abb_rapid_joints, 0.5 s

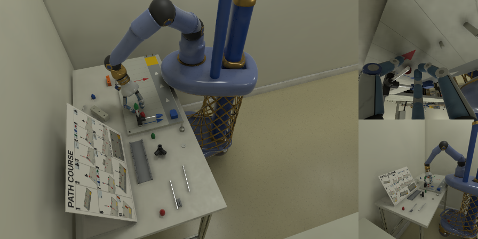R joints -71 50 -45 111 61 67 136, 311 295 46, -39 16 -90, -79 -56 24, 23, tips 0 -43 147, 7 4 146, -7 3 146. Torso joints 564. Base. Camera 69 1065 868, 4 -64 -77, -100 -5 -1
MoveAbsJ [-70.7,50.3,-44.5,111.3,61.1,66.5,136.0], vmax, fine, tool0;
g_MoveTo 22.8;
Set_thumb [0.0,-42.8,146.8];
Set_index [7.2,3.5,146.1];
Set_middle [-6.8,3.0,146.1];
Set_torso [563.7];
Set_base [0.0,0.0,0.0];

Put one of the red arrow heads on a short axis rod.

MoveAbsJ [-71.9,50.1,-43.9,111.5,61.8,65.8,137.0], vmax, fine, tool0;
g_MoveTo 21.0;
Set_thumb [0.0,-42.8,146.7];
Set_index [5.5,3.2,145.9];
Set_middle [-5.4,2.7,145.6];
